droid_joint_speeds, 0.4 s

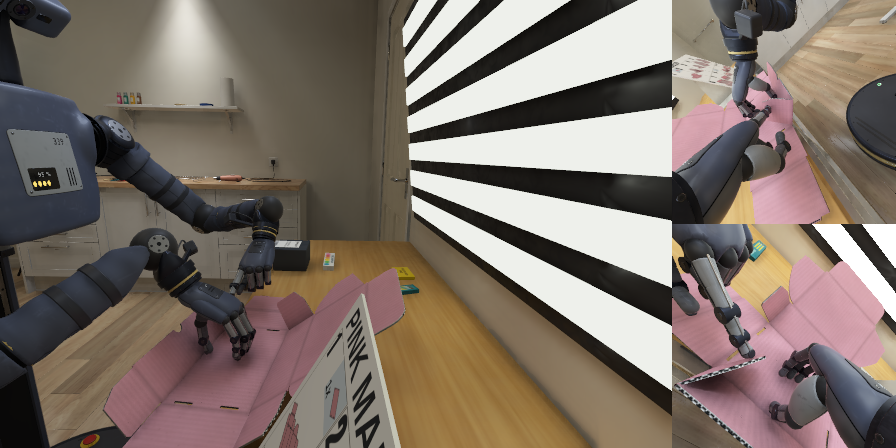R joints 19 21 -47 118 1 -91 48, 453 -75 17, 0 -3 -100, 100 4 0, 40, tips 14 19 124, 20 71 124, 4 76 125, -12 77 122, -27 79 109. L joints 34 31 -40 98 76 -84 -55, 460 102 38, 0 -1 -100, 12 99 -1, 2, tips 32 -77 95, 29 -149 90, 5 -40 64, -10 -38 59, -22 -38 57. Torso joints 656. Base. Camera 653 -605 376, 1 98 -22, 100 -1 2

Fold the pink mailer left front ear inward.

[0.00, 0.00, 0.00, 0.00, 0.00, 0.00, 0.00, 0.55, 0.000, 0.000, 0.000, 0.000, 0.000, 0.000, 0.000, 0.000, 0.000, 0.000, 0.000, 0.000, 0.000, 0.000, 0.000, 0.05, 0.10, 0.08, -0.20, 0.12, -0.06, -0.22, 0.97, 0.000, 0.000, 0.000, -0.007, 0.007, 0.011, 0.000, 0.000, 0.000, 0.000, 0.000, 0.000, 0.000, 0.000, 0.000, 0.000, 0.000, 0.000, 0.000]
